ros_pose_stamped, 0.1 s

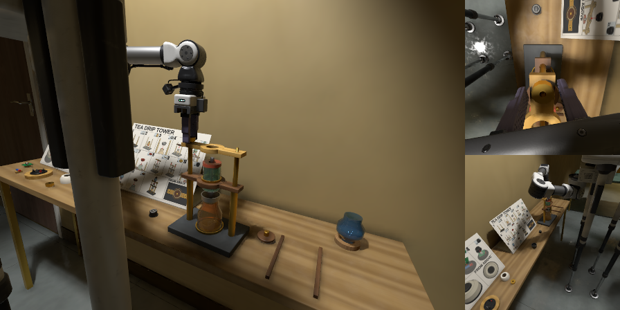R 500 -73 297, 0 1 -100, 100 5 0, 42. Base. Camera -72 -369 432, 92 26 -28, 29 -96 6
pose: {position: {x: 0.5000, y: -0.0731, z: 0.2972}, orientation: {x: -0.688, y: -0.726, z: -0.002, w: 0.004}}
gripper: {position: 0.0424}
base: {forward: 0.0000, left: 0.0000, turn_left: 0.000}

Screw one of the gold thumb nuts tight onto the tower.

pose: {position: {x: 0.5003, y: -0.0741, z: 0.2982}, orientation: {x: -0.580, y: -0.815, z: -0.001, w: 0.005}}
base: {forward: -0.0001, left: 0.0000, turn_left: 0.000}
